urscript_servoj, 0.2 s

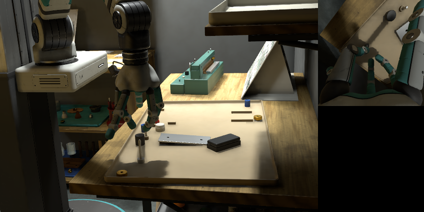R joints 45 31 95 1 54 -44, 463 -392 97, 0 2 -100, 100 -2 0, 23, tips 0 -20 147, 112 -36 130, 11 16 146, -11 16 147, -111 -36 130. Torso joints 563. Base. Camera 762 -1355 438, -24 93 -29, 97 23 -6
servoj([0.7771, 0.5472, 1.6666, 0.0143, 0.9370, -0.7627])
rq_move(217)
set_thumb([0.000, -0.020, 0.147])
set_index([0.112, -0.036, 0.130])
set_middle([0.011, 0.016, 0.146])
set_ring([-0.011, 0.016, 0.147])
set_little([-0.111, -0.036, 0.130])
set_torso([0.563])
set_base([0.000, 0.000, 0.0000])

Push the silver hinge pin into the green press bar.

servoj([0.7962, 0.5933, 1.6370, 0.0042, 0.9072, -0.7762])
set_thumb([0.000, -0.020, 0.146])
set_index([0.114, -0.037, 0.128])
set_middle([0.012, 0.016, 0.146])
set_ring([-0.012, 0.016, 0.147])
set_little([-0.113, -0.037, 0.129])
set_base([0.000, 0.000, -0.0001])
